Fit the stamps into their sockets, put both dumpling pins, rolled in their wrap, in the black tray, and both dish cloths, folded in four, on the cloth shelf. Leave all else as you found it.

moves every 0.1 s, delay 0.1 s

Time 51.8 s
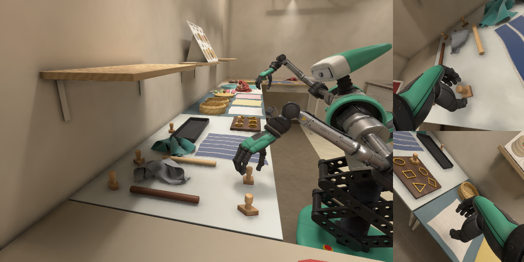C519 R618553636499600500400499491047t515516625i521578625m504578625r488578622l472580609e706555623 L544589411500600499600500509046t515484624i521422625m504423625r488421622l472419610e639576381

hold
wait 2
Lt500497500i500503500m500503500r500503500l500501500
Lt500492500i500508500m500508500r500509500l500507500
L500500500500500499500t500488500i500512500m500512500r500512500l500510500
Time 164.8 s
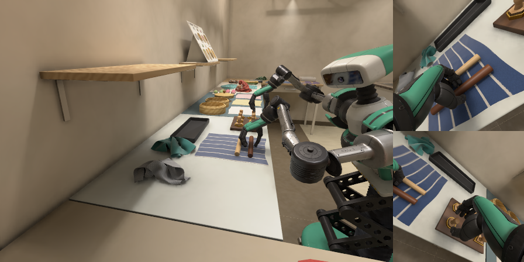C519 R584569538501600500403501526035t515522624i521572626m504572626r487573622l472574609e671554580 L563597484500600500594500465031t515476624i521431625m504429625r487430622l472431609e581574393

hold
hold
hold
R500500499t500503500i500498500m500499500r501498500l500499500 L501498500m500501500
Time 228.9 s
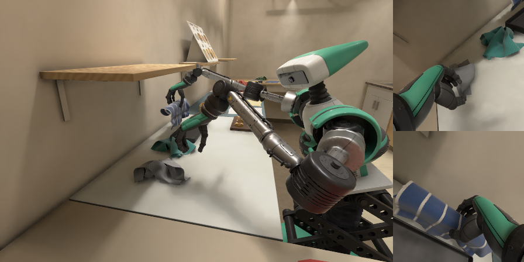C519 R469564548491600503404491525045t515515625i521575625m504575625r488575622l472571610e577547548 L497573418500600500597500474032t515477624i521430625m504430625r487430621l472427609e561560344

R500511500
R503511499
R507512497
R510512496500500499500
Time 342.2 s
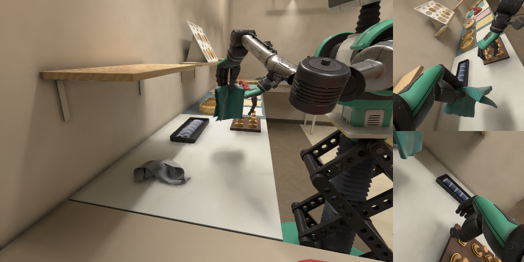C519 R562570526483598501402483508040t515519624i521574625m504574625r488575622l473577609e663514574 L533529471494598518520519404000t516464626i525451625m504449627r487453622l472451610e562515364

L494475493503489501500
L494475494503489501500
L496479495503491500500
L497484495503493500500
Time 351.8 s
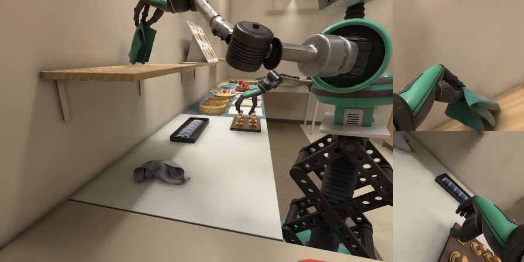C519 R563570527482598502402482509040t515519624i521574625m504574625r488575622l473577609e670537565 L449473472434573517571568481000t515464626i525452625m504449627r487453622l472451610e531495392

hold
hold
hold
hold
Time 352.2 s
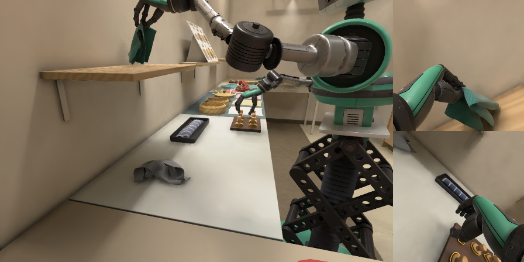C519 R563570527483598502402482509040t515519624i521574625m504574625r488575622l473577609e670537565 L449473472434573517571568481000t515464626i525452625m504449627r487453622l472451610e531495391

L502499499500500499500
L504498498499499498500
L507496497499499496500
L510495497499498493500
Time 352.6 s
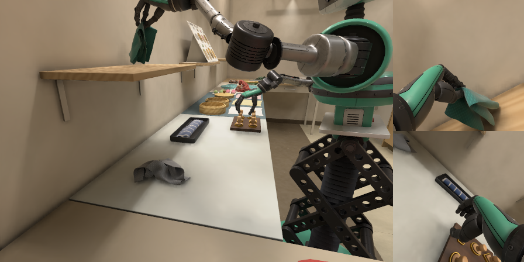C519 R563570527482598502402482509040t515519624i521574625m504574625r488575622l473577609e670537565 L450472472436575516572566481000t515464626i525452625m504449627r487453622l472451610e531495392

L514495496498497490500
L516494495497497488500
L518493494497497488500
L519493493497497487500
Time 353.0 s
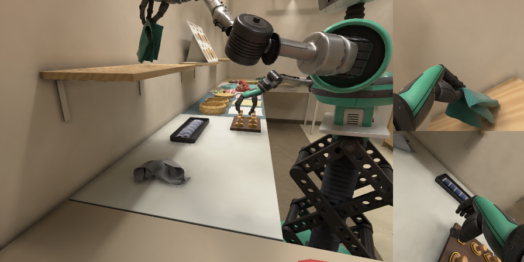C519 R563570527482598502402482509040t515519624i521574625m504574625r488575622l473577609e670537565 L456470469447584512582554482000t515464626i525452625m504449627r487453622l472451610e531491394

L518495493497497486500
L518496494497497487500
L518497495497497487500
L518498496497497486500
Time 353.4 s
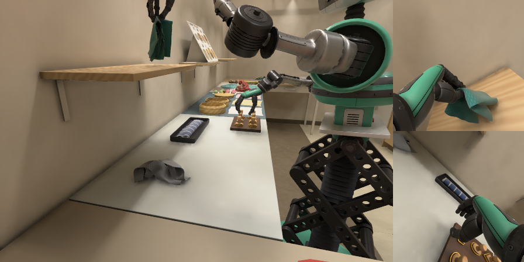C519 R563570527482598502402482509040t515519624i521574625m504574625r488575622l473577609e670537565 L465469466464593506592536484000t515464626i525452625m504449627r487453622l472451610e532486397

L518499496498497486500
L518501496498497487500
L517501495498497488500
L516501495498497488500
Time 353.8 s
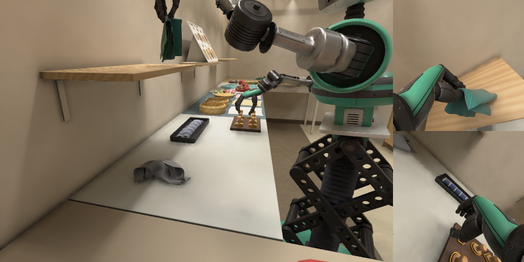C519 R563570527482598502402482509040t515519624i521574625m504574625r488575622l473577609e670537565 L473469465484599502598517488000t515464626i525452625m504448627r487453622l472451610e532482402

L514500496498497489500e503490505
L511500496498498491500
L507500497499499494500
L504501498500499497500
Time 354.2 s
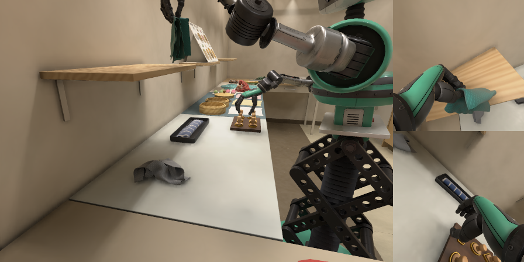C519 R563570527482598502402482509040t515519624i521574625m504574625r488575622l473577609e670537565 L480470463498600500600502491000t515464626i525452625m504448627r487453622l472451610e533479404

hold
hold
hold
hold
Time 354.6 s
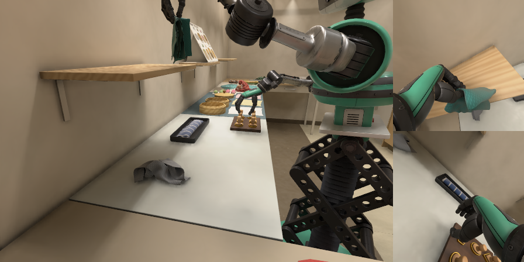C519 R563570527482598502402482509040t515519624i521574625m504574625r488575622l473577609e670537565 L480470462500600500600500492000t515464626i525452625m504448627r487453622l472451610e533479404

hold
hold
L499501500
L498502500500498499500
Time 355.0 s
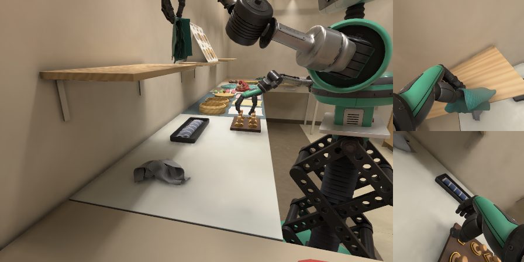C519 R563570527482598502402482509040t515519624i521574625m504574625r488575622l473577609e670537565 L480470462500600500600500492000t515464626i525452625m504448627r487453622l472451610e533479404

L496503501500496499500
L494505502500495500500
L491507503500494501500
L489509503500492500500
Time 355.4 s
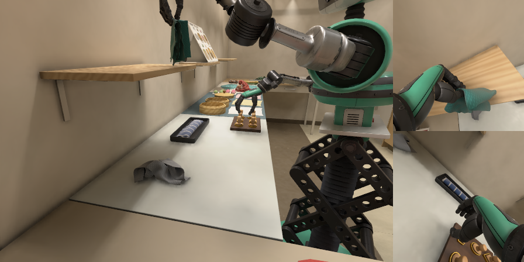C519 R563570527482598502402482509040t515519624i521574625m504574625r488575622l473577609e670537565 L478472463500600500600500498000t515464626i525452625m504448627r487453622l472451610e533479405

L489510503500492500500
L489511504500493500500
L489511504500496501500
L490511504500498501500
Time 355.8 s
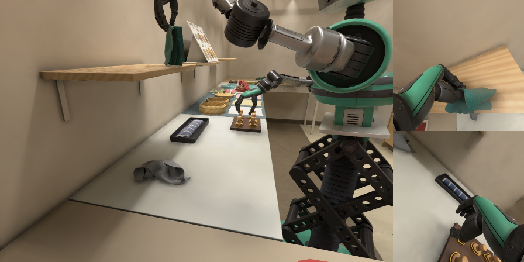C519 R563570527482598502402482509040t515519624i521574625m504574625r488575622l473577609e670537565 L473477465501600500600499509000t515464626i525452625m504448627r487453622l472451610e532480408

L490511504500498500500
L489511505
L489512504500499500500
L490513503
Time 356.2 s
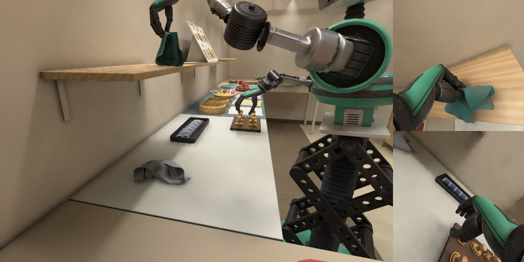C519 R563570527482598502402482509040t515519624i521574625m504574625r488575622l473577609e670537565 L468482466500600500599500511000t515464626i525452625m504448627r487453622l472451610e532482411

L491513503
L491512503500499501500
L490512503
L490512504500500500500
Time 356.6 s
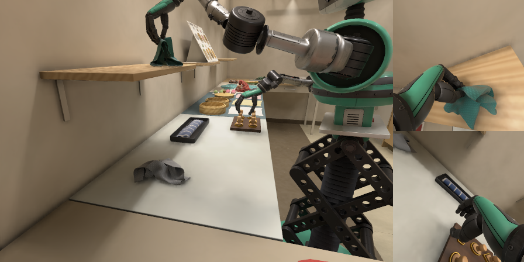C519 R563570527482598502402482509040t515519624i521574625m504574625r488575622l473577609e670537565 L464487468500600500599500512000t515464626i525452625m504448627r487453622l472451610e531484412

L490512504500501500500
L490512504500502500500
L490512504
L489512504500501500500
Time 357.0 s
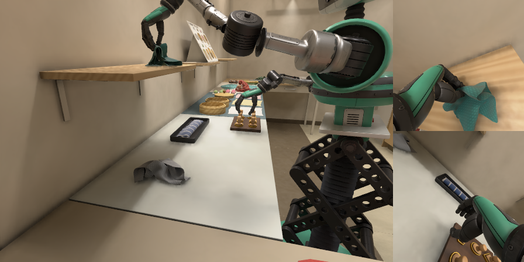C519 R563570527482598502402482509040t515519624i521574625m504574625r488575622l473577609e670537565 L459493470500600500599500510000t515464626i525452625m504448627r487453622l472451610e531486414

L489512505500502500500
L488511505500503501500
L488510504500503501500
L489510503500503500500
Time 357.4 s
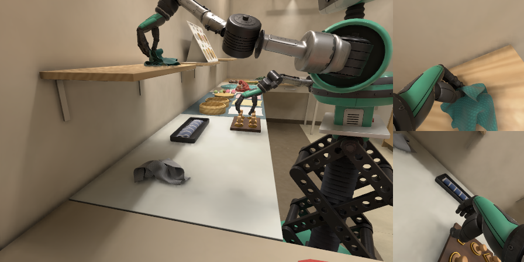C519 R563570527482598502402482509040t515519624i521574625m504574625r488575622l473577609e670537565 L454498472500600499600500507000t515464626i525452625m504448627r487453622l472451610e531487417

L491508502500503500500
L493505502501503500500
L496503502
L497502501
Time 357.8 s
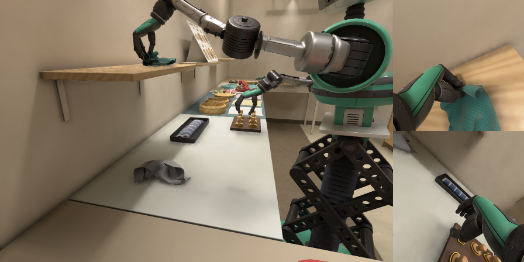C519 R563570527482598502402482509040t515519624i521574625m504574625r488575622l473577609e670537565 L450501473501600500600499503000t515464626i525452625m504448627r487453622l472451610e531488419

hold
L500500500
L500500500
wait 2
L500500500500501501500t502481493i496506498m500503497r500493501l499494501
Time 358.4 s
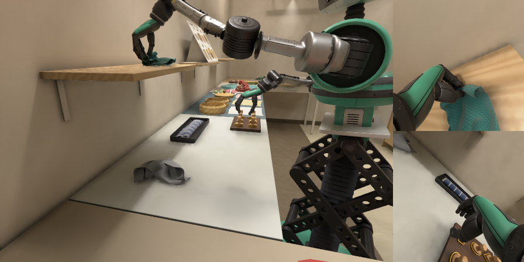C519 R563570527482598502402482509040t515519624i521574625m504574625r488575622l473577609e670537565 L450502473501600500600499503000t515464626i525452625m504448627r487453622l472451610e531488420

L499500500t501500498i496489501m500489498r499484501l498485501
L498500500500501502500t500514499i498479502m500481499r499477500l499478500
L497499501500502504500t501518499i498476499m500484499r500484499l501483500
L497499501500502505500i499481499m500487500r501492499l501490499
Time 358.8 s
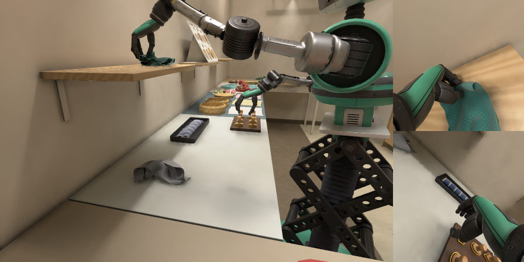C519 R563570527482598502402482509040t515519624i521574625m504574625r488575622l473577609e670537565 L449502473499600500600501501008t515465624i522444626m504439625r486439623l470438611e531489419

L497499501500503505500t500507500i499492499r501494499l502493499
L497499500500503506500t500501500m500497500
L497499500500503506500i500501500
L496499500501503506500l500499500e498501489
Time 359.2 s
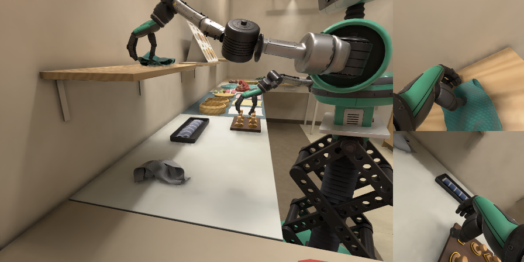C519 R563570527482598502402482509040t515519624i521574625m504574625r488575622l473577609e670537565 L448502473491600500600509497039t515480624i521426625m504427625r487428621l472425609e530491416

L496499501501503506500
L497498500500502505500
L498499501500502504500
hold
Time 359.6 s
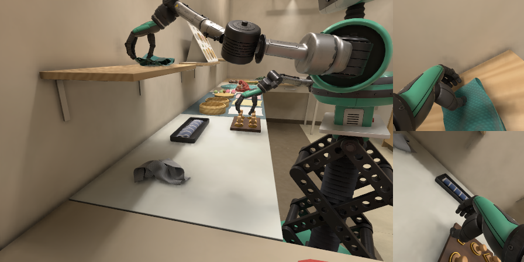C519 R563570527482598502402482509040t515519624i521574625m504574625r488575622l473577609e670537565 L446501474482598501598518493038t515480624i521427625m504427625r487427621l472424609e530492412

L498500499500501501500
hold
hold
hold
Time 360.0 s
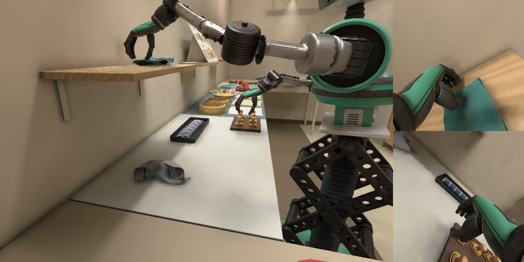C519 R563570527482598502402482509040t515519624i521574625m504574625r488575622l473577609e670537565 L445501474480598501598520492038t515480624i521427625m504427625r487427621l472424609e530492411

hold
L501496500500500501500
L502492499
L502486499500500502500
L502481499501501503500
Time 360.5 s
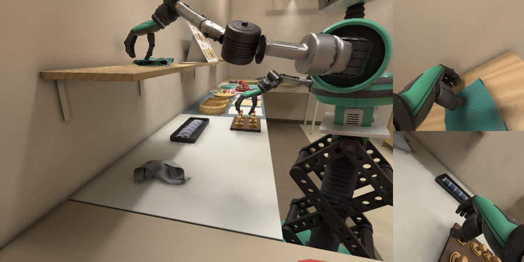C519 R563570527482598502402482509040t515519624i521574625m504574625r488575622l473577609e670537565 L445499473479598501597521492038t515480624i521427625m504427625r487427621l472424609e530492411

L506477498501502504500
L512477494501502504500
L520483488501502504500
L526490482500502505500
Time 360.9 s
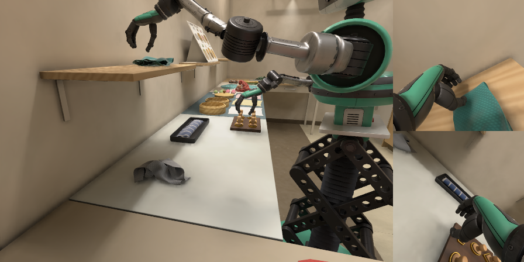C519 R563570527482598502402482509040t515519624i521574625m504574625r488575622l473577609e670537565 L448490472474596503596527490038t515480624i521427625m504427625r487427621l472424609e530490408

L529494480500503505500
L531496480501503504500
L532497479501503504500e508504462
L533497479501503504500
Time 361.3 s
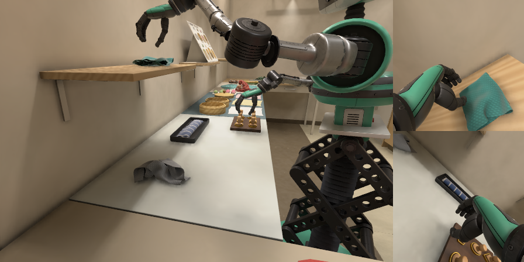C519 R563570527482598502402482509040t515519624i521574625m504574625r488575622l473577609e670537565 L460487464466594505593534487038t515479624i521427625m504427625r487427621l472424609e531494392

L533498479500503503500
L531500480500503503500
L530502481501502502500
L530504481500502502500
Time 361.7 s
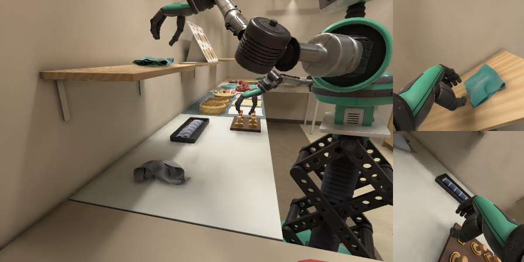C519 R563570527482598502402482509040t515519624i521574625m504574625r488575622l473577609e670536564 L473486456460591507590541483038t515479624i521427625m504427625r487427621l472424609e536496377

L531505480500503502500
L531506479500503501500
L531506480501502501500
L529506480501502501500
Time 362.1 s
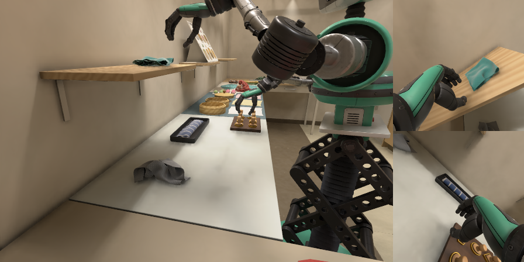C519 R563570527482598502402482509040t515519624i521574625m504574625r488575622l473577609e670536564 L487488447456589509587545480038t515479624i521427625m504427625r487427621l472424609e544497364

L527509481500502500500
L525513483
L524518485500501498500
L522522488499501497500e525501481
